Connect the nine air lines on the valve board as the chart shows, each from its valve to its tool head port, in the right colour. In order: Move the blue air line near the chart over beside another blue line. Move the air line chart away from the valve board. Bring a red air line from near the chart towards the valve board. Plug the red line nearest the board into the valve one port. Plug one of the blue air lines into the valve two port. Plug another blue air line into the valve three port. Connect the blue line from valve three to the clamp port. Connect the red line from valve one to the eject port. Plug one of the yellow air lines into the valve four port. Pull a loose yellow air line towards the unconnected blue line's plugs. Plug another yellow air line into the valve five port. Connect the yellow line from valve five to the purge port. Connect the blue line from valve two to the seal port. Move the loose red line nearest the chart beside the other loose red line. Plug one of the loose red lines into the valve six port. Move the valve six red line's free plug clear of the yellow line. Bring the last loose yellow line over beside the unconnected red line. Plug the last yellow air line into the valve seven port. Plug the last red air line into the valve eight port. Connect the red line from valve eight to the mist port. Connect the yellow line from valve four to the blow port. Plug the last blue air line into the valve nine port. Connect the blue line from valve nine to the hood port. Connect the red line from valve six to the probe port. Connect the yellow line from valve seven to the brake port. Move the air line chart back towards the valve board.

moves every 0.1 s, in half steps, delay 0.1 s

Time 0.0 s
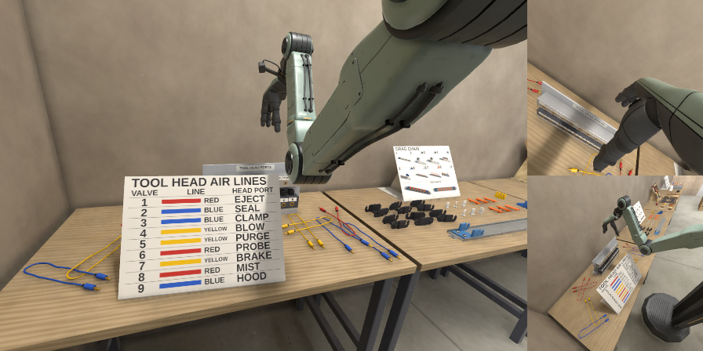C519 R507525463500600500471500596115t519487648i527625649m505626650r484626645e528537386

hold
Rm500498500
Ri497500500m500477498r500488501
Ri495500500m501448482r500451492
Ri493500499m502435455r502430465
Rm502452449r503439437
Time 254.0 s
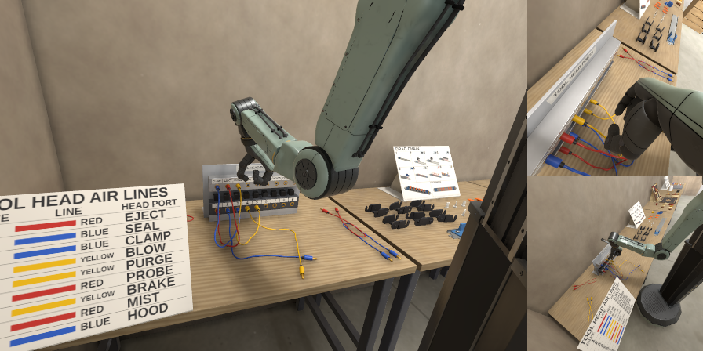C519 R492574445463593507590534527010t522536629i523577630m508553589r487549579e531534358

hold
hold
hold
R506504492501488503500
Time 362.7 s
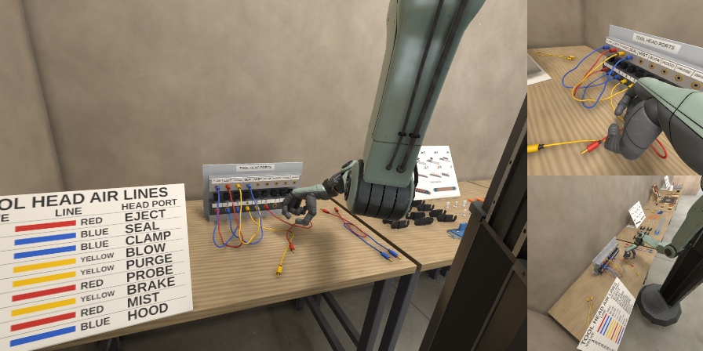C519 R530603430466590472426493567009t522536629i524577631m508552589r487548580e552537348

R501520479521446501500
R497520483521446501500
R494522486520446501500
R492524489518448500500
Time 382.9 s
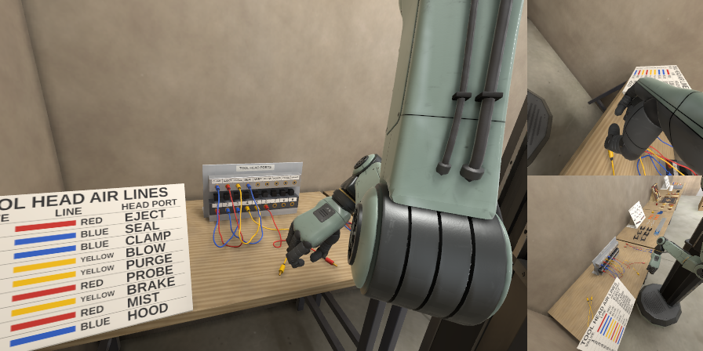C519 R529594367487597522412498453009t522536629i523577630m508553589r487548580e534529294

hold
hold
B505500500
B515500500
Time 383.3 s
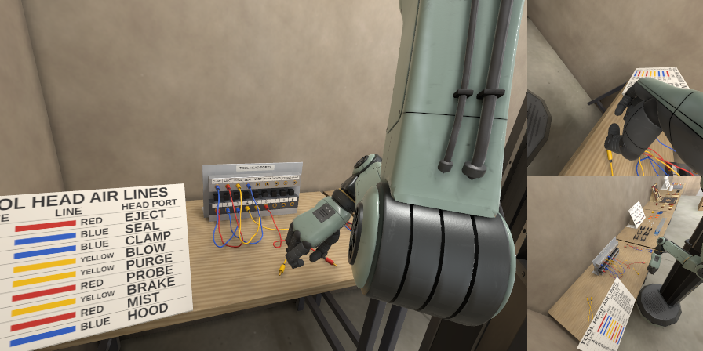C519 R529594367486597521412498453009t522536629i523577630m508553589r487548580e533529293

B526500500
B536500500
B544500500
B550500499
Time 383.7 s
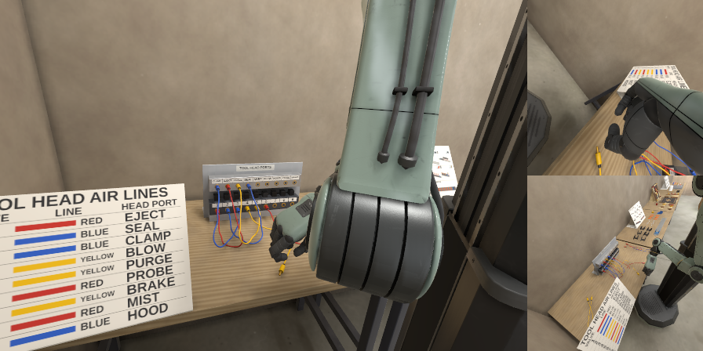C519 R517593373486597521412498453009t522536629i523577630m508553589r487548580e524529298

B554500499
B556500500
B555500500
B552500500
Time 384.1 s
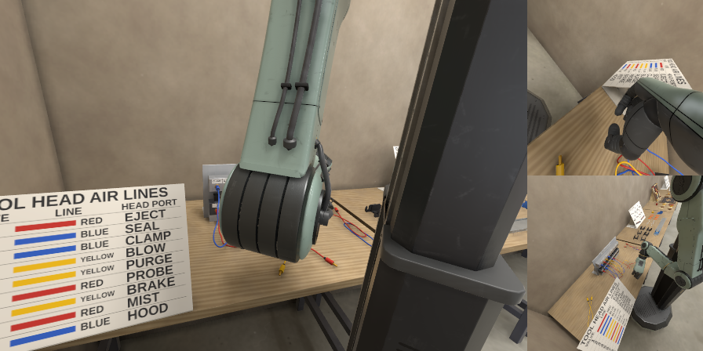C519 R496594384486597521412498453009t522536629i523577630m508553589r487548580e503529309

B547500500
B539500500
B530500499
B519500500
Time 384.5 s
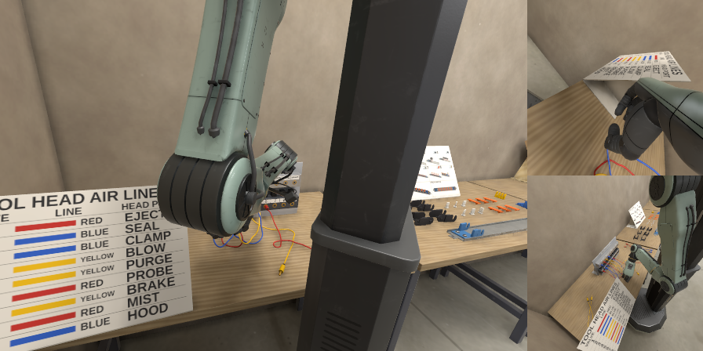C519 R478594393487597521412498453009t522536629i523577630m508553589r487548580e484529318

hold
hold
hold
hold
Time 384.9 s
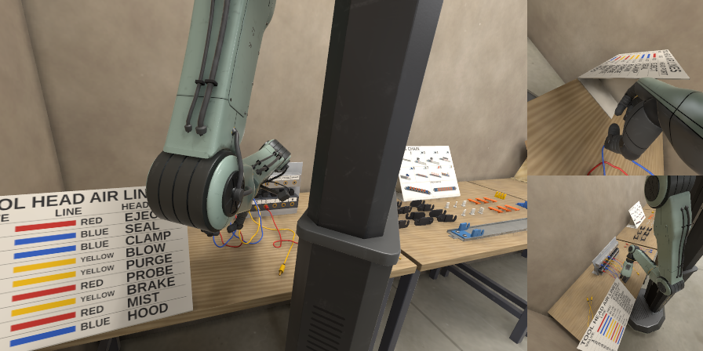C519 R476594394486597521412498453009t522536629i523577630m508553589r487548580e480529320

hold
hold
hold
hold
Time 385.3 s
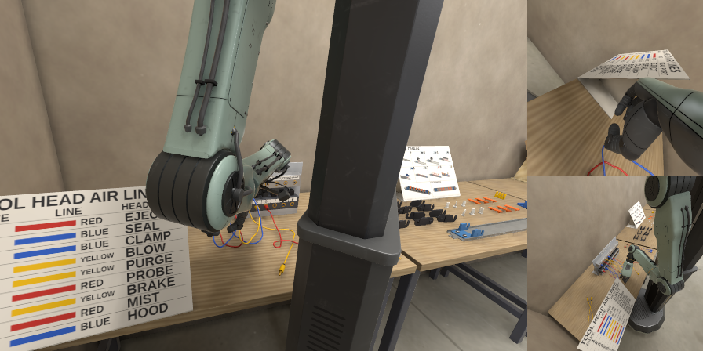C519 R475594394486597521412498453009t522536629i523577630m508553589r487548580e480529320

hold
R500508500e500508500
R499526502e500524500
R499540502e500538500
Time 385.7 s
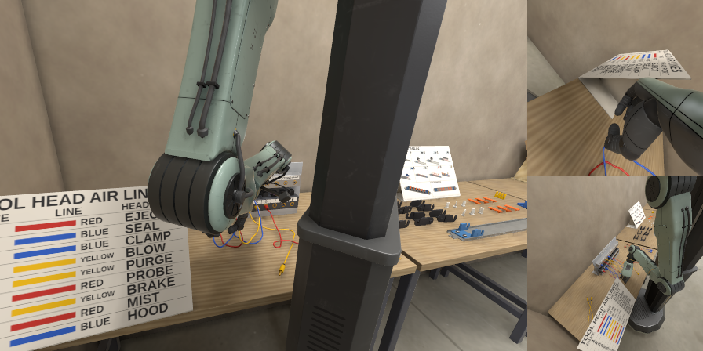C519 R476595394486597521412498453009t522536629i523577630m508553589r487548580e480529320

R500546500e500542500
R501548498e500542500
R500544500e500542500
R500530500e501540498
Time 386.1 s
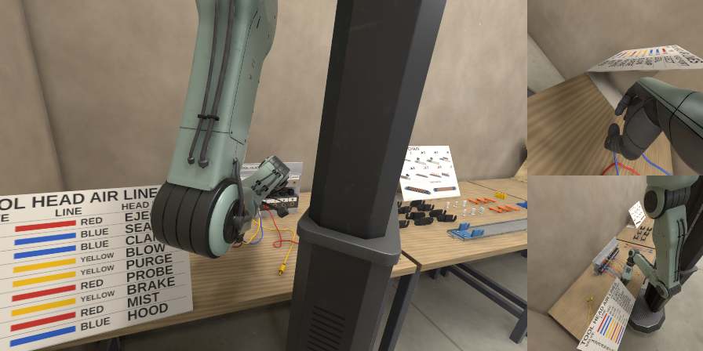C519 R476606394486597521412498453009t522536629i523577630m508553589r487548580e480538320

Re499524497
hold
R500500500
hold
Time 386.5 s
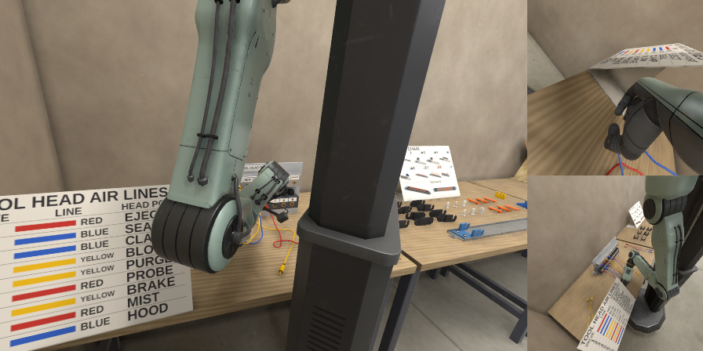C519 R476608394486597521412498453009t522536629i523577630m508553589r487548580e480544320

hold
R490482511502500501500
R479462521505498504500
R466442535510496507500
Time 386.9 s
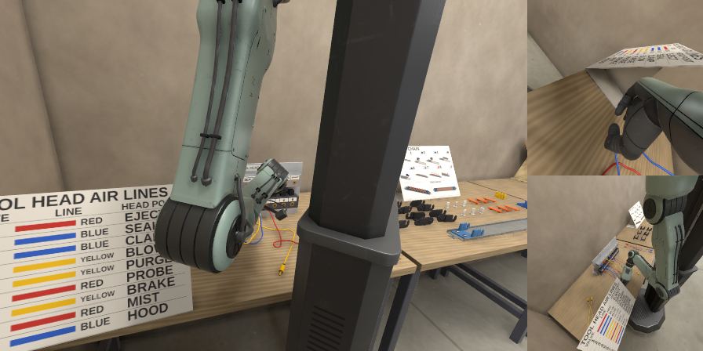C519 R474605396486596522412498453009t522536629i523577630m508553589r487548580e481544320

R453426546511494510500
R440422556509490513500
R429430559508484515500
R419450552503478517500
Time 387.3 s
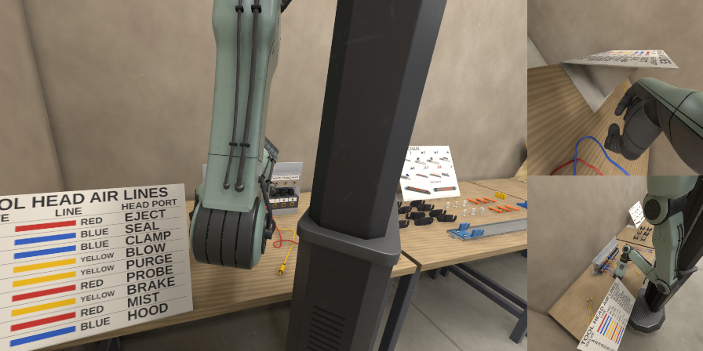C519 R462589406478593528415496447009t522536629i523577630m508553589r487548580e490546325

R412470544497474516500
R403488536495468515500
R393504529492460516500
R389518522488458516500
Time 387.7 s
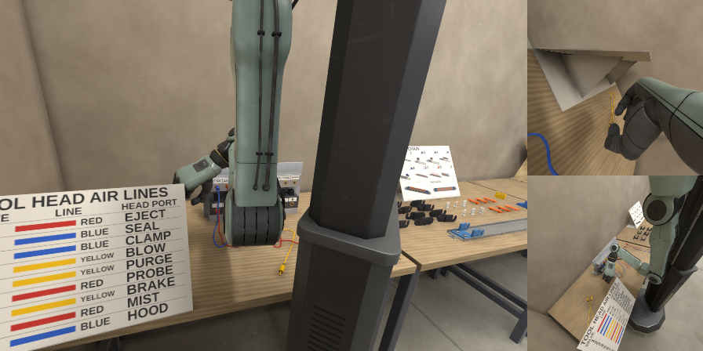C519 R441584415463591519430487430009t522536629i523577630m508553589r487548580e497552344

R394526518487460514500
R401530512489460513500
R408530507490462511500
R412530502491464509500
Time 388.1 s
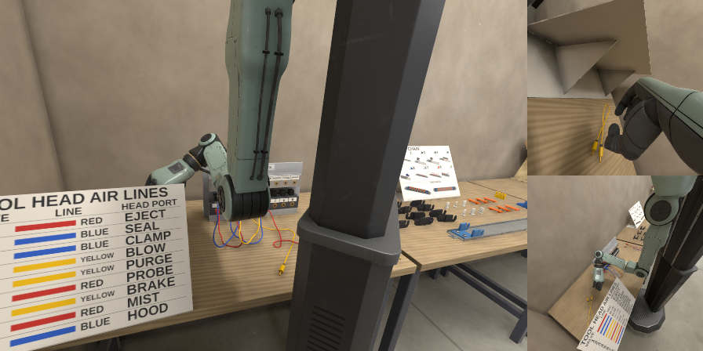C519 R418590418453588498457475414009t522536629i523577630m508553589r487548580e491553368

R418530500492466507500
R426528498495468506500
R429526495495468506500
R430524489498468504500
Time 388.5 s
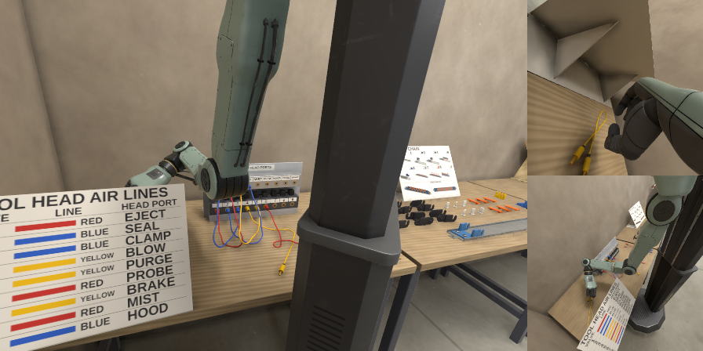C519 R400596416451585480482468407009t522536629i523577630m508553589r487548580e478549385

R433522481502466501500
R435522478504466502500
R430526462514460502500
R426530442525452503500
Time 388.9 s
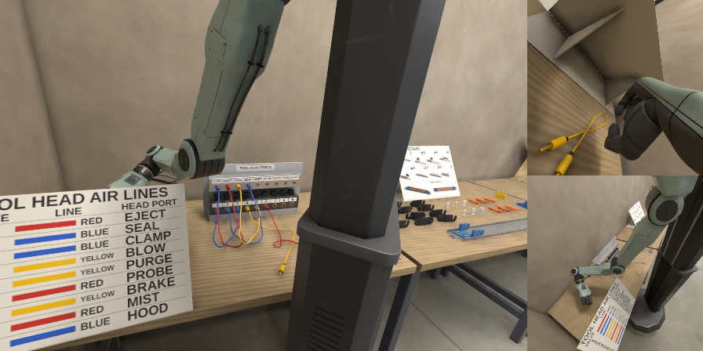C519 R385601411457585469508469405009t522536629i523577630m508553589r487548580e461540397

R437534437531454504500
R453538444535460506500
R473534463531470506500
R489524481522480504500
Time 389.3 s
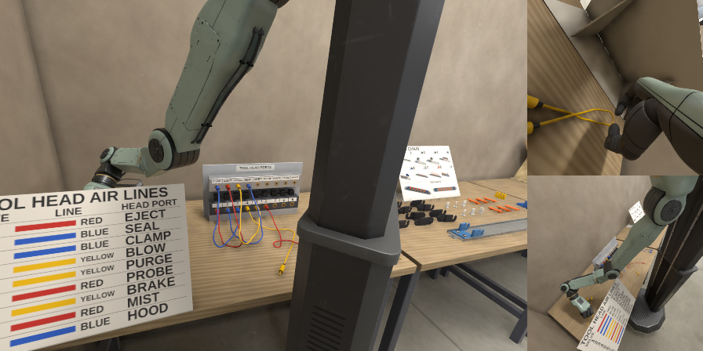C519 R372610399464590476541493409009t522536629i523577630m508553589r487548580e446534394

R498514495513490502500
hold
R500500500500500500500
R500500500
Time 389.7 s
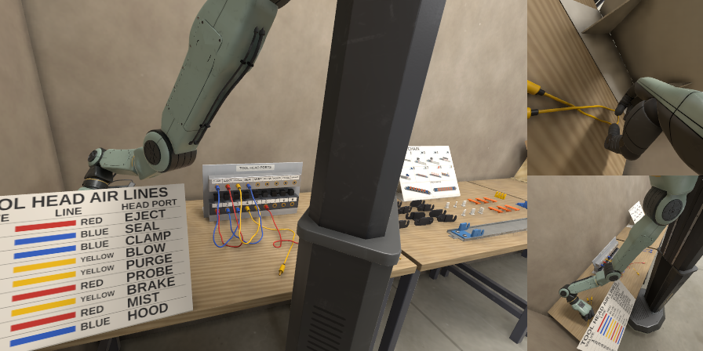C519 R372612398464591481547500412009t522536629i523577630m508553589r487548580e444534391

hold
hold
R500512500
R500528500
R502534501
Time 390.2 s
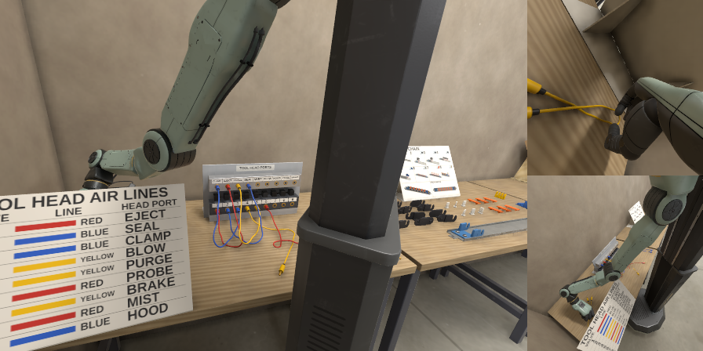C519 R372615398464591481547500412009t522536629i523577630m508553589r487548580e444534391

R501532503
R499526502
R500520500
R501514498
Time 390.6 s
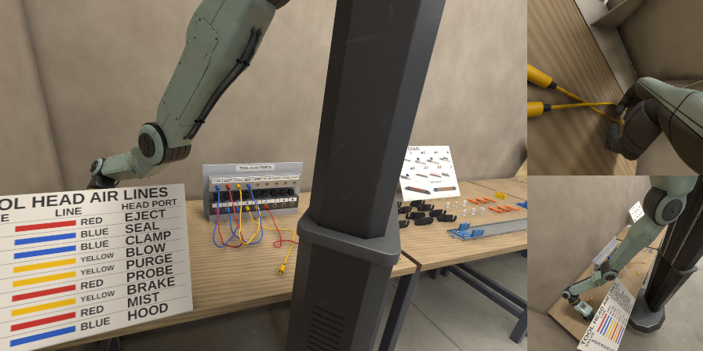C519 R372621398464591481547500412009t522536629i523577630m508553589r487548580e440531393

hold
hold
Ri500500501
Rt500504500i500496501
hold
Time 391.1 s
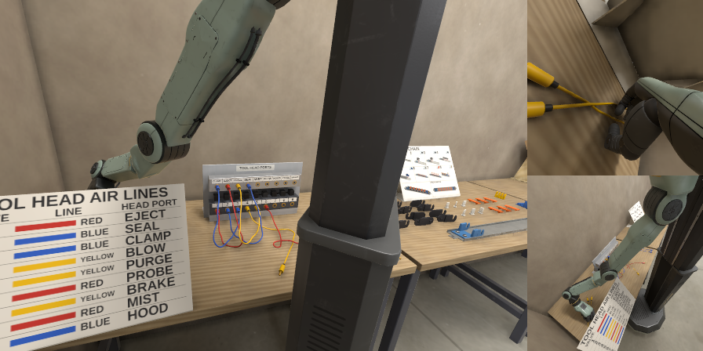C519 R372622398464591481547500412009t522536629i524576630m508553589r487548580e439530394

Ri500496501
Ri500495500
Rt500501500
Rt500502500i500495500
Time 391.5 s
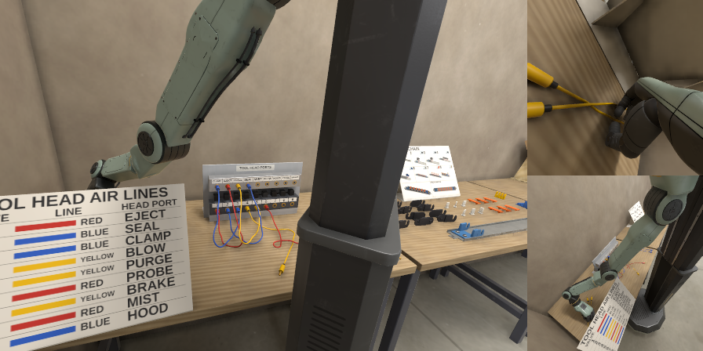C519 R372622398464591481547500412003t522540629i524571630m508553589r487548580e439530394

Rt500503500i500496501
Rt500504500i500496501
Rt500504500i500496501
Rt500504500i500496501
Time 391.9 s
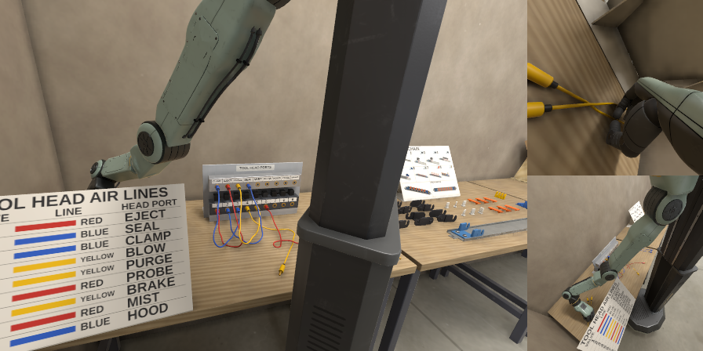C519 R372622398464591481547500412000t522544629i525567630m508553589r487548580e439530394

Rt500504500i500496500
Rt500504500i500496500
R499500502t500504500i500496500
R501492503t500505500
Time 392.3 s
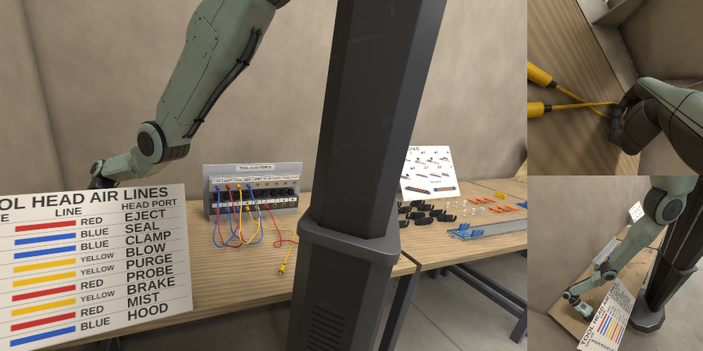C519 R372622398464591481547500412000t522547629i525564630m508553589r487548580e439530394

R500484500i501495499
R500476500t500502498i500499499
R501470498t501505496i501496497m500500499r500500499
R501468498t501508495i501493495m500500496r500500496
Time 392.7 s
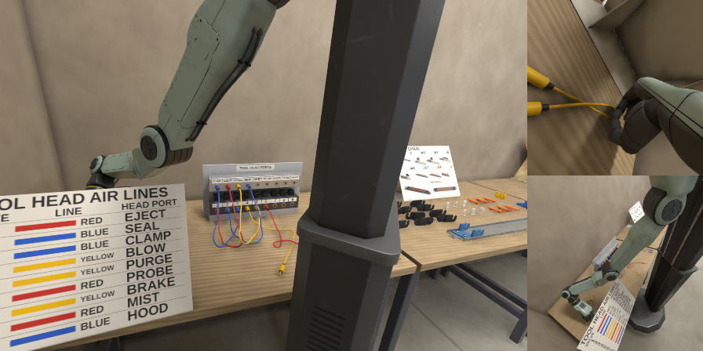C519 R372618398464591481547500412000t522548630i525563632m508553589r487548580e442532392

R500470500t502510495i502491495
R500474500m500500496r500500496
R500482500m500500496r500500497
Rt501510494m500500496r500500497
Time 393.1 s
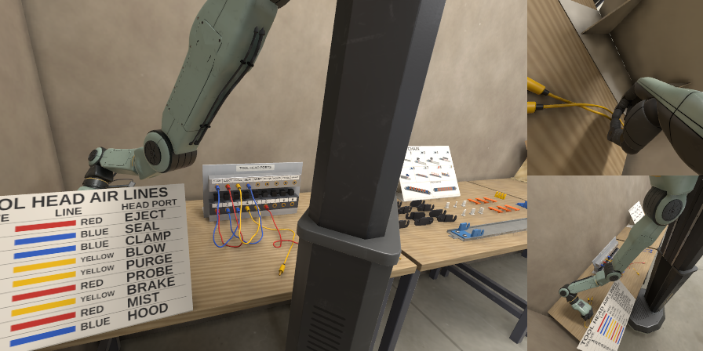C519 R372611398464591481547500412000t522548630i526563631m508553585r487549575e444535391

Rm500500496r500500497
Rm500500496r500501497
Rm500500496r500501497
Rm500500497r500501497
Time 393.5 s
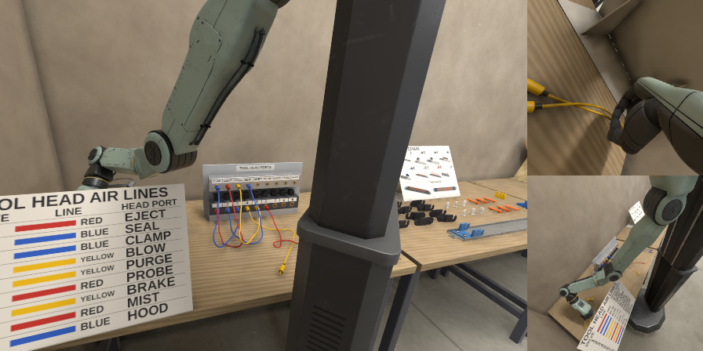C519 R372611398464591481547500412000t522548630i526563631m508553580r487549571e445535391

Rm500501497r500501497
R498498499
Rr500502498
hold
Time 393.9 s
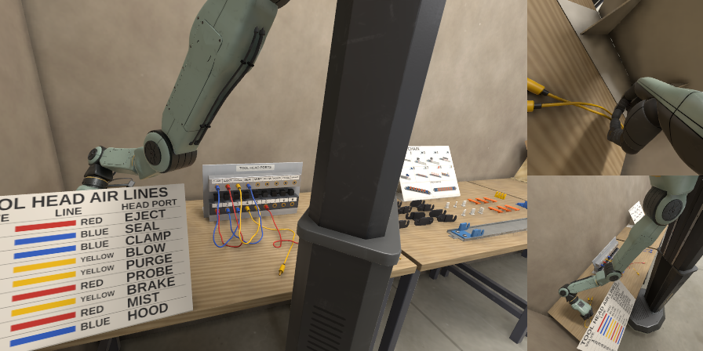C519 R371611398464591481547500412000t522548630i526563631m508554576r487550568e444535391

hold
hold
R500496500e500494500
R500482500e500480500
R500464500e500466500
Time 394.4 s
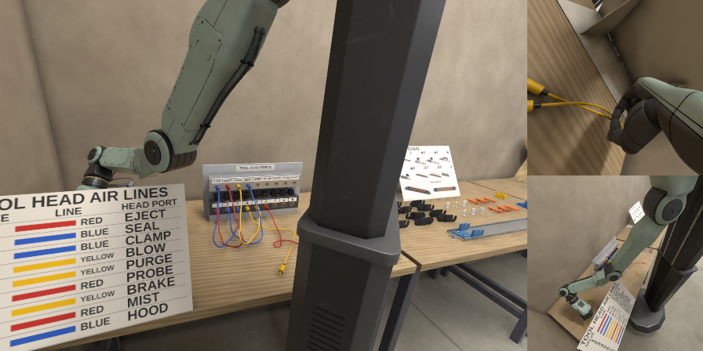C519 R371611398464591481547500412000t522548630i526563631m508554576r487552567e444534391

R502452501e503460499
R502450501e503460499
R500454500e500460500
R500466500e497458501
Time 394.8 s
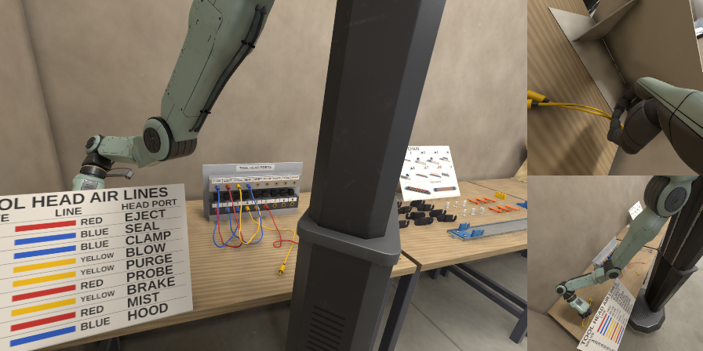C519 R372601398464591481547500412000t522548630i526563631m508554576r487552567e445526390

R500482500e496464503
hold
hold
hold
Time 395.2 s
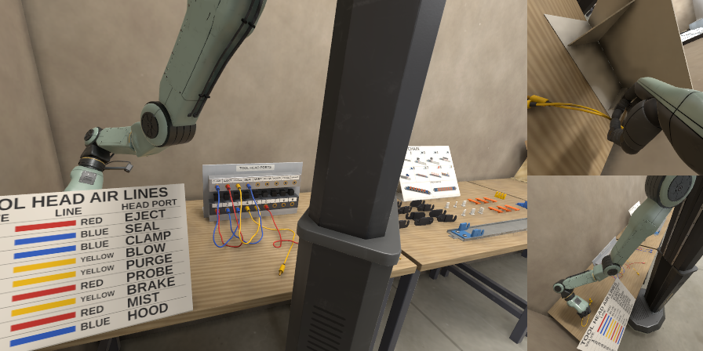C519 R372596398464591481547500412000t522548630i526563631m508554576r487552567e444519391

hold
hold
R509476513496516505500
R519450525490532506500
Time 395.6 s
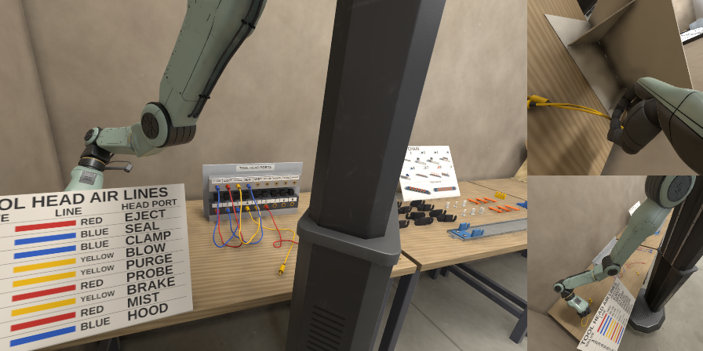C519 R372596398464591481547500412000t522548630i526563631m508554576r487552567e444519391

R530434530489538508500
R531426533489538510500
R530416534486538511500
R529406536484540510500
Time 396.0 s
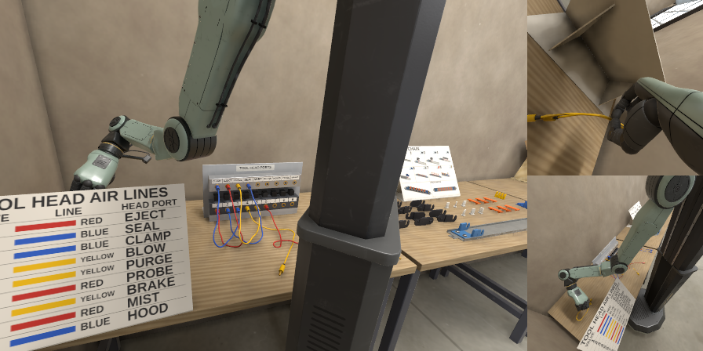C519 R377582405454588486522495402000t522548630i526563631m508554576r487552567e459527389

R528396534485540508500
R526388530483538507500
R523382526483536507500
R520380523481534507500
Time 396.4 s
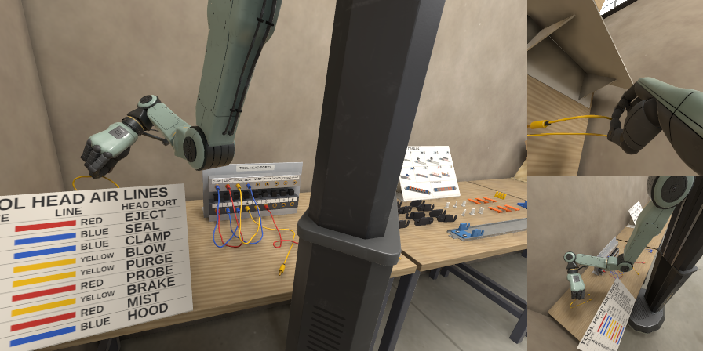C519 R382559412445583491492485401000t522548630i526563631m508554576r487552567e469531387

R517378519480532506500
R516376519480528504500
R517378519480526504500
R521380521481524502500
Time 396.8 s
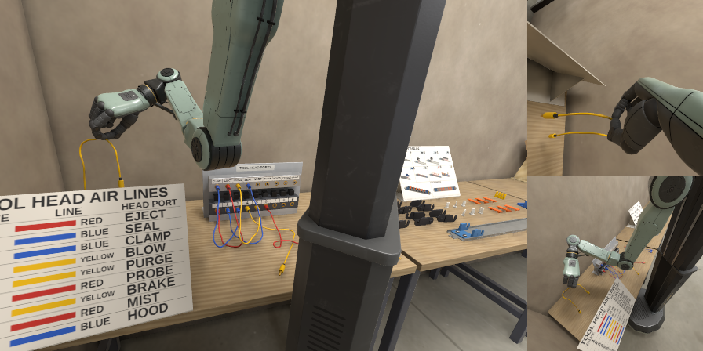C519 R386532417440580495469471409000t522548630i526563631m508554576r487552567e472531389

R525384521481522502500
R528392520481520502500
R531408519482518500500
R533426518483518498500
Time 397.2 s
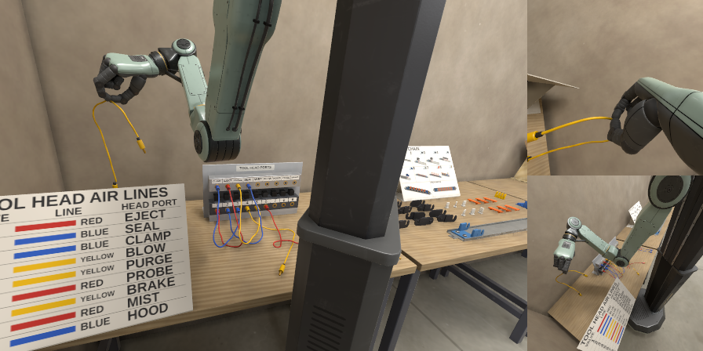C519 R392507422439579494455459421000t522548630i526563631m508554576r487552567e472528397

R534448516485518499500
R533468514485518499500
R534482512486518498500
R535492510486518498500
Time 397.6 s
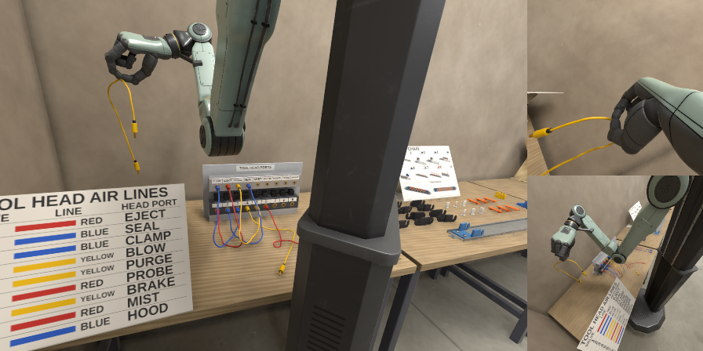C519 R400495425439579494444451433000t522548630i526563631m508554576r487552567e474527402

R533498509487518498500
R531502510489516499500
R529502509489516499500
R527502508489516499500
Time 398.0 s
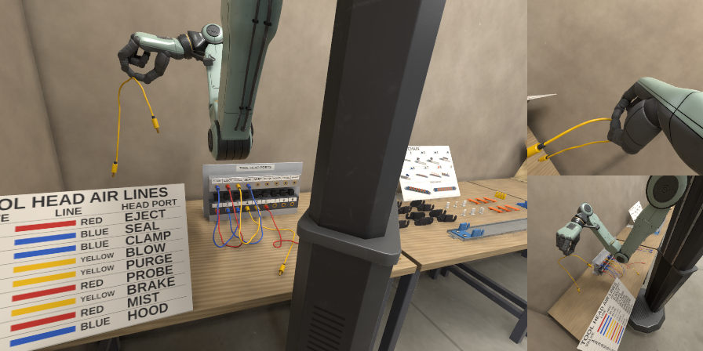C519 R407494428439579494435446447000t522548630i526563631m508554576r487552567e479529399

R523502507491516500500
R520500505491516500500
R514500502493512501500
hold
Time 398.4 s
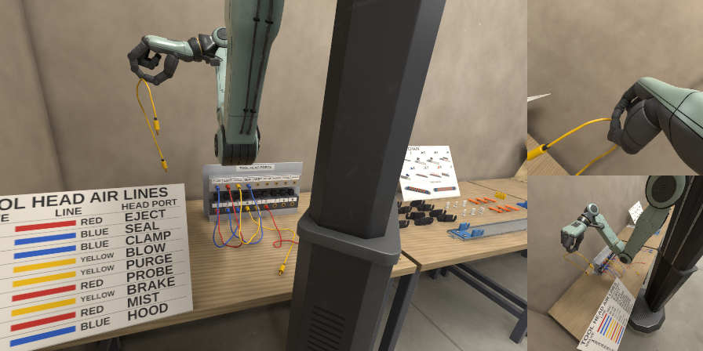C519 R412494429438578496429442460000t522548630i526563631m508554576r487552567e484531395

hold
R499500502
hold
hold
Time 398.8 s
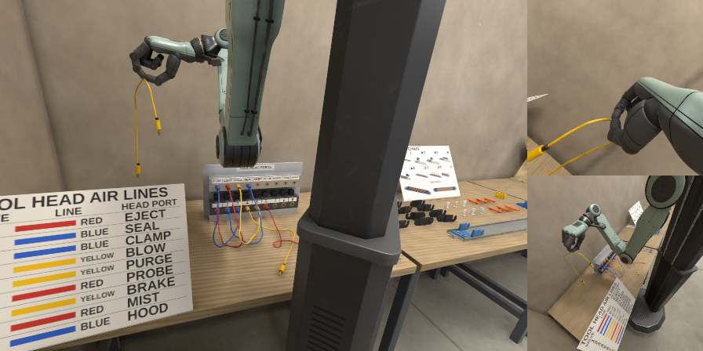C519 R413494430438578496429441462000t522548630i526563631m508554576r487552567e484531394

hold
B499500500
B493500500
B482500500
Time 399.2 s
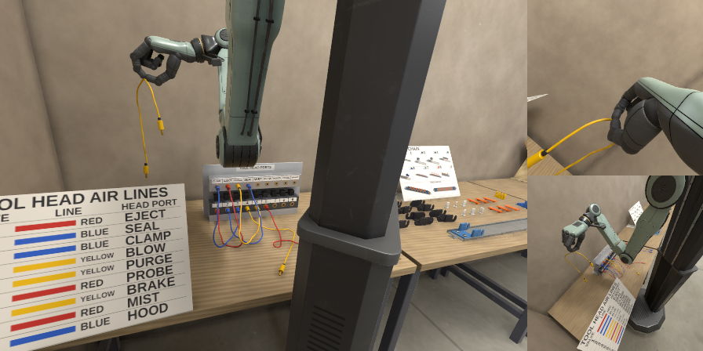C519 R413494430438578496429441462000t522548630i526563631m508554576r487552567e485531394

B471500500
B461500500
B453500500
B448500500
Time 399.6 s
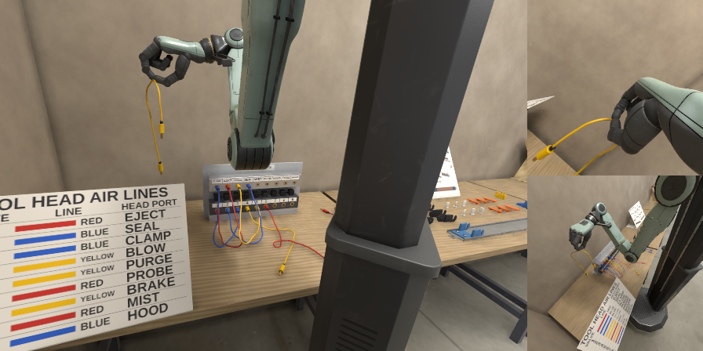C519 R424495425438578496428441462000t522548630i526563631m508554576r487552567e495531389

B445500500
B444500500
B446500500
B450500500
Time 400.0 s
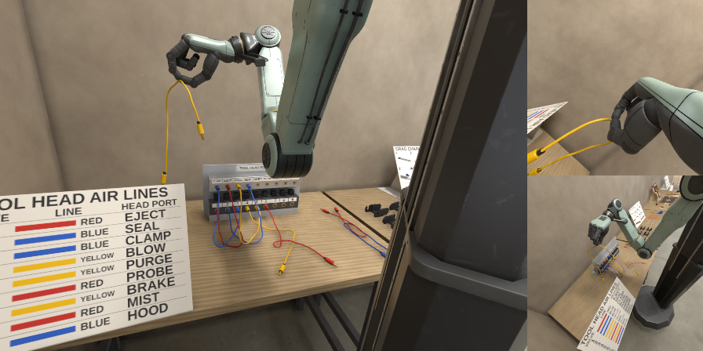C519 R445494414438578496429441462000t522548630i526563631m508554576r487552567e517531378

B456500500
B464500500
B474500500
B485500500
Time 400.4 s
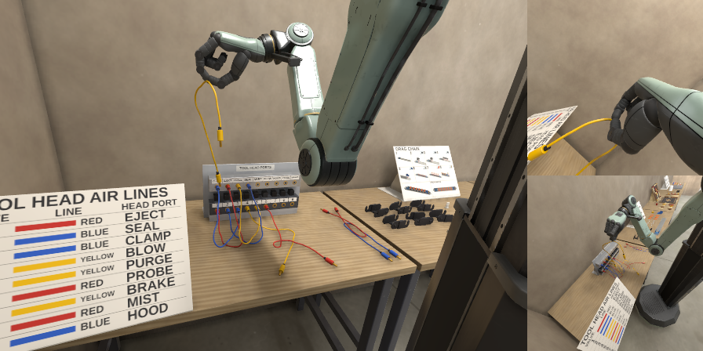C519 R464494404437578497429441462000t522548630i526563631m508554576r487552567e534531369

hold
hold
hold
hold
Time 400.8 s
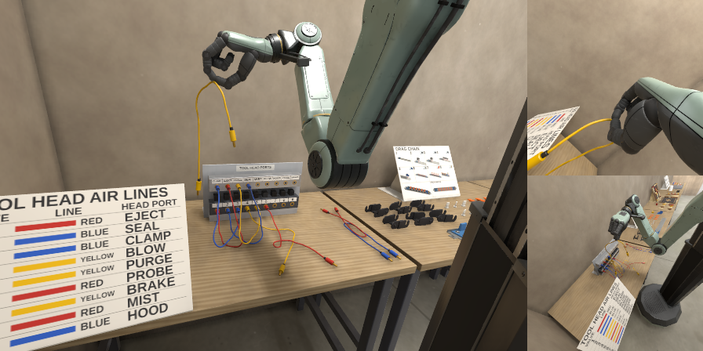C519 R467494403438578496429441462000t522548630i526563631m508554576r487552567e538531367

hold
hold
R508500502499504502500
R514500502499508502500
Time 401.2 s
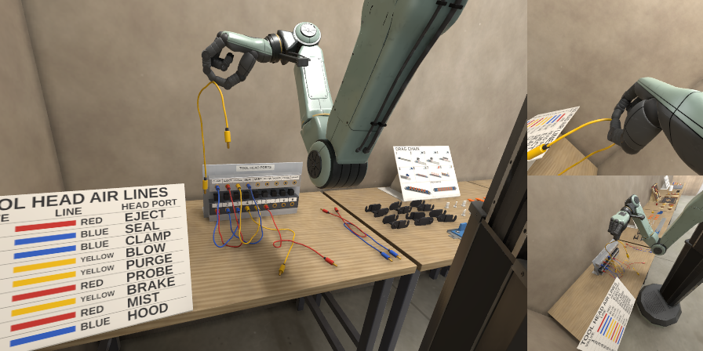C519 R467494403438578496429441462000t522548630i526563631m508554576r487552567e538531368

R521500501499510502500
R530500501498510504500
R543500503496510503500
R553500505496512503500
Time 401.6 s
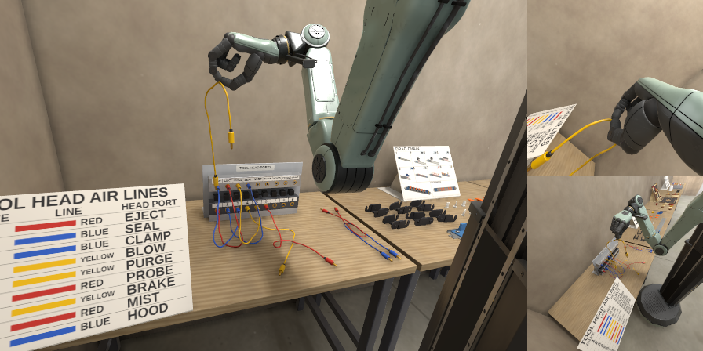C519 R471494404436577500428439468000t522548630i526563631m508554576r487552567e541533364

R563500508498514504500
R574502508499516502500
R587502508499518502500
R596500508498520504500
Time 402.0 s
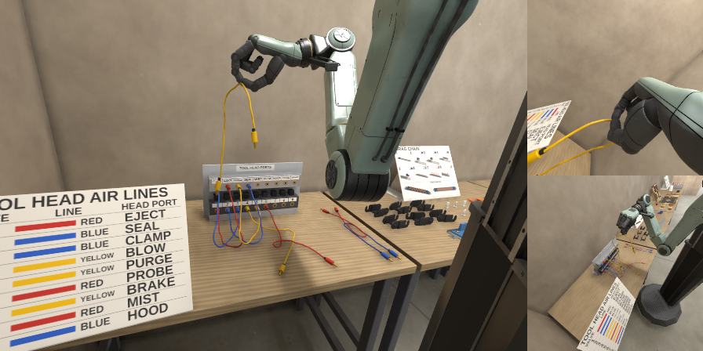C519 R485494405434575506426437477000t522548630i526563631m508554576r487552567e547535358

R599500510499522502500
R600502512499522502500
R600502512499524502500
R603502512500526500500
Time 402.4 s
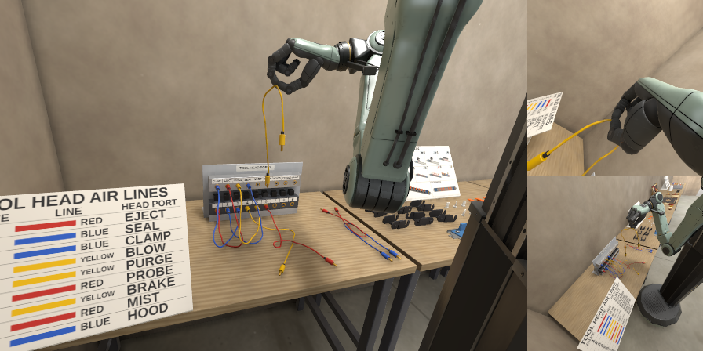C519 R507494408433573517426434490000t522548630i526563631m508554576r487552567e553536352

R603500512501528498500
R603498512502530496500
R605498512502532496500
R606500515501536494500
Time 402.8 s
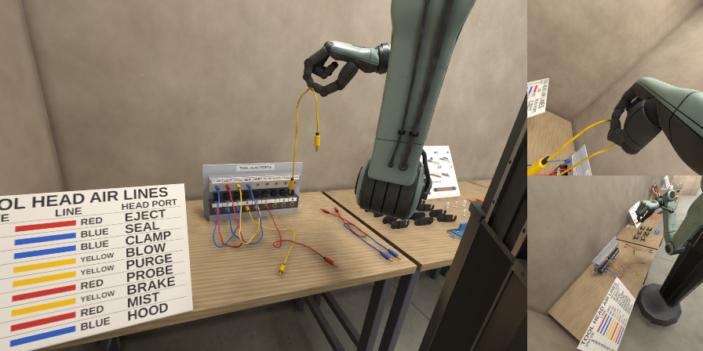C519 R531494411438572532426433505000t522548630i526563631m508554576r487552567e558536349

R605502517500538491500
R598508518497538488500
R586518519495536482500
R575534518492534479500
